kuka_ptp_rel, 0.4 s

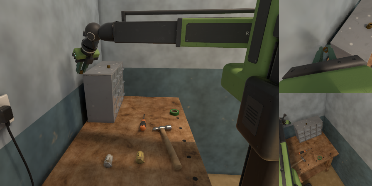R joints -80 214 -28 -56 43, 304 847 1213, 48 49 -73, 72 -70 0, 20. Torso joints 901. Camera -568 486 1418, 94 6 -35, 7 -100 0

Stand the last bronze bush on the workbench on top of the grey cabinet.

PTP_REL {A1 8.18, A2 -58.0, A3 12.03, A4 12.16, A5 -20.18}
GRIP(0.0)
